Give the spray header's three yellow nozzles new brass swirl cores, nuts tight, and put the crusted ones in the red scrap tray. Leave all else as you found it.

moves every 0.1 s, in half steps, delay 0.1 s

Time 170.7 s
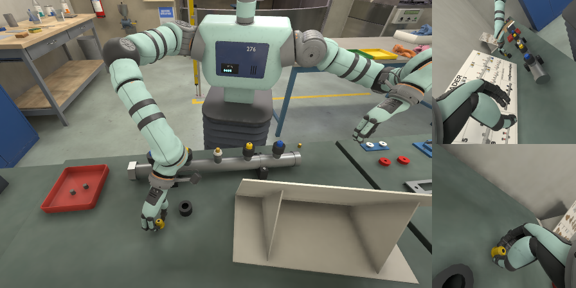C540 R463626319500600500449500414013t513527604i520553605m505552605e438539389 L604583360500600500587500550024t512479604i520442605m506442605e655570428

hold
R499498504500498500500
R499494504
R497478504500502500500
R498458502500506500500
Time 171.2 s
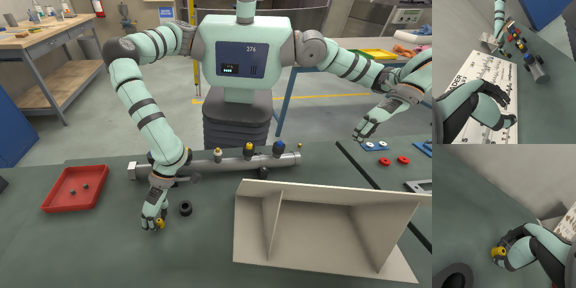C540 R462624320500600500449500414013t513527604i520553605m505552605e438537389 L604583360500600500587500550024t512479604i520442605m506442605e655570428

R500430502
R499406504
R503396507
R506396513t500507498m500497499
R516402525t500508498m500496499
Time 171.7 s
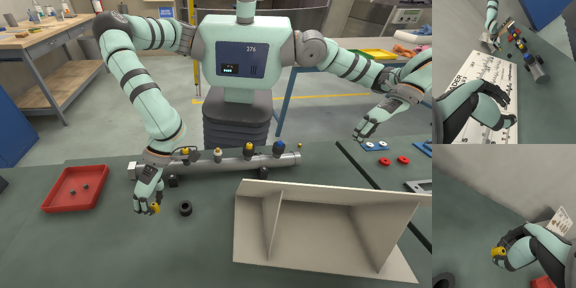C540 R463601321500600500447500415013t513527604i520553605m505552605e435521393 L604583360500600500587500550024t512479604i520442605m506442605e655570428

R530410539
R544428554
R553446568
R562468577
R566484580
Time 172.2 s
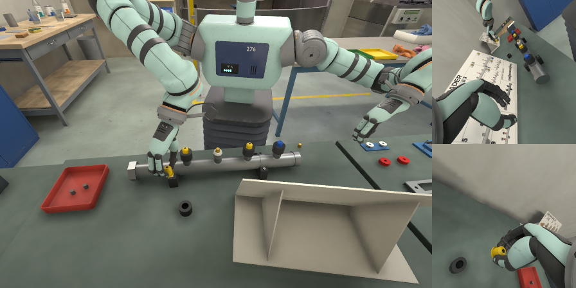C540 R476584335500600500447499415012t513528604i520553605m506552605e437507399 L604583360500600500587500550024t512479604i520442605m506442605e655570428

R565494582
R565498582
R567498582
R565500582
R562510577
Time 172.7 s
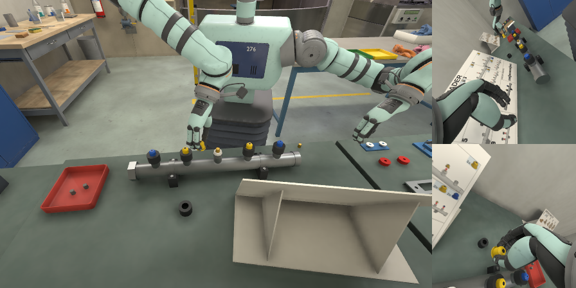C540 R494584357500600500447499415012t513528604i520553605m506552605e447500399 L604583360500600500587500550024t512479604i520442605m506442605e655570428

R553522568
R533528544t499506498i500498500
R513530520
R501518506t499505499
hold
